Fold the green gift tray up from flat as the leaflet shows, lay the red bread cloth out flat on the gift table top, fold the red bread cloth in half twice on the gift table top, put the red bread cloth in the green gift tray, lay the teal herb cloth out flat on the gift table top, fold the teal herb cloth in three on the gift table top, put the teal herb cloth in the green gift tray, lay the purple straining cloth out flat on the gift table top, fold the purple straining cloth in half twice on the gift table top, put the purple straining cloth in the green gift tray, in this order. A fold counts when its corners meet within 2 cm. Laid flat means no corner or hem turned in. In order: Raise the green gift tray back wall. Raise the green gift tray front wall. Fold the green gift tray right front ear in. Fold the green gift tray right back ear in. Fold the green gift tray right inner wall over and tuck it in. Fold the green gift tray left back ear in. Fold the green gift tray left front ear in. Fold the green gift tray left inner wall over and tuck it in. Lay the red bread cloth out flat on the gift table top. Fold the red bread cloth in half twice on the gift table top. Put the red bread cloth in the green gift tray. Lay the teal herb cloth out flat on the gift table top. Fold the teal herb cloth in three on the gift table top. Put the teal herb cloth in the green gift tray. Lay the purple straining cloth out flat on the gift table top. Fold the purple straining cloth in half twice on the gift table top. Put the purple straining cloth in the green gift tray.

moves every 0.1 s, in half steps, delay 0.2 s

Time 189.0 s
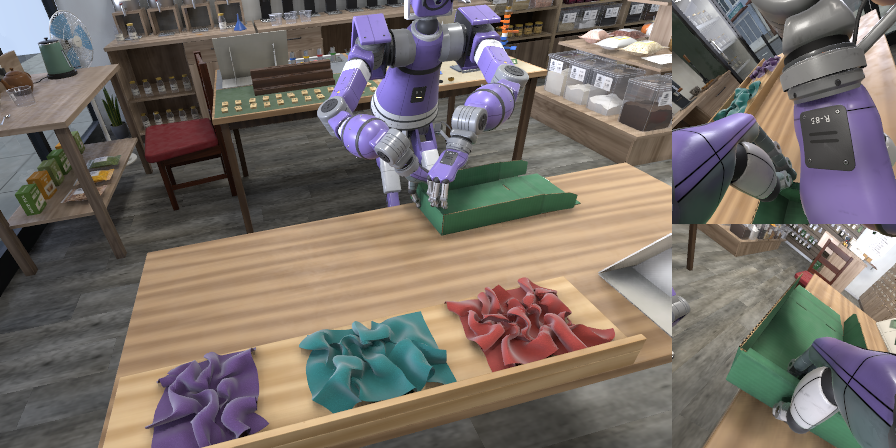C535 R550659500495600499597505522003t516540623i523558624m504559623r487559620e493610554 L556644479494600492563510577000t515453622i522449625m506452623r487449622e621596559

R498504504 L511468503498496501500t505471481i497522488m499509494r500499500
R497504506 L527476515497488502500t503486493i498510495m499502498r500496500
R498502508 L542482525497482502500t501505501i500497499m499495500r500494500
R499504510 L544486528497480502500t500518503i500488500m499487502r500488500e569496511
R499504510 L543488526495480503500t500512503i500495500m499492501r500495500e563496513
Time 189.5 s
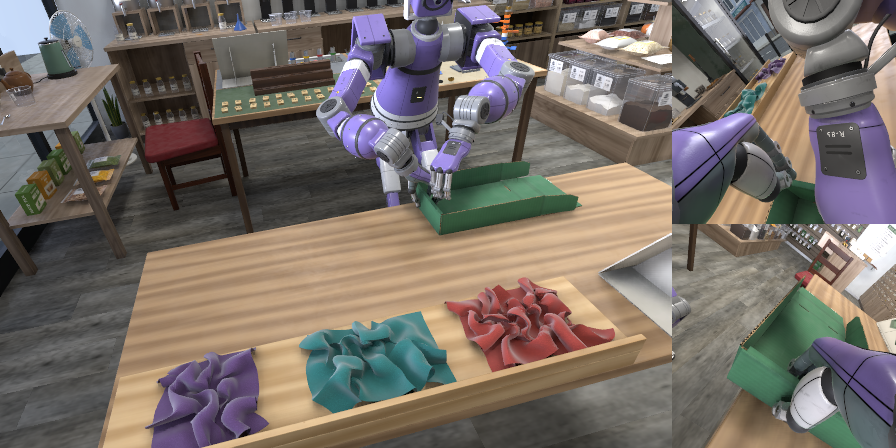C535 R550659501495600499597505522003t516540623i523558624m504558622r487558620e492610555 L558638480494599491559510580000t515453621i522448626m505451624r487448621e626594559

R497502511 L543488526495478503500t500514502i500492500m499489501r500493500e559498515
R497502511 L543488526498478504500t500504501i500498500m500496500r500498500
R499502510 L543486526497480502500t500508500i500493500m500492500r500493500
R500502507 L543488526497480502500t500503500i500497500m500497500r500497500
L544488525497480502500t500508500i500492500m500493500r500493500
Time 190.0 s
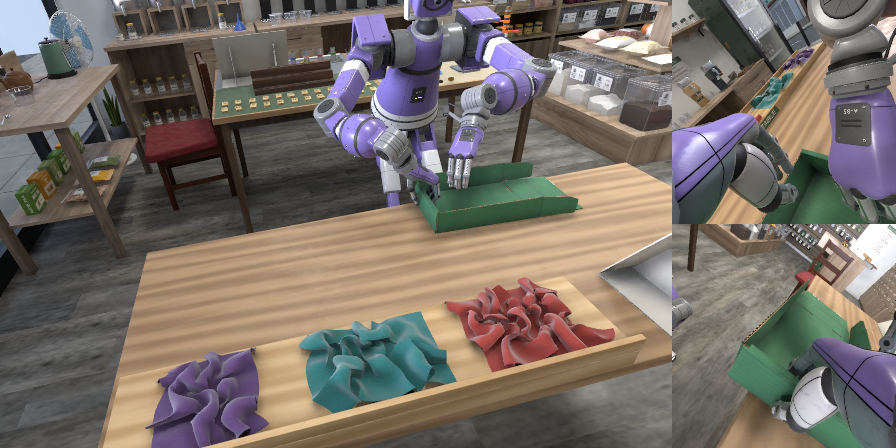C535 R550659504495600499597505522003t517540623i523559624m504558622r487557619e490610556 L570634487494599485542516589016t515469624i521438625m504438625r487437621e643594562

Rt501517493i498492497m500494497r501498499 L544488525497480502500t500503500i500497500m500498500r500497500
Rt499500500i500499500m500500501r500501500 L543486526497478502500t500507500i500493500m500493500r500493500
Rt500499500i500501500m500501500 L537488525497480502500t500503500i500497500m500497500r500497500
Rt500499500i501502500m500502500r499502500 L530494520496486500500t500508500i500492500m500492500r500493500
Rt500501499i500500499m500500499r500501500 L529498518496488500500t500503500i500497500m500497500r500497500
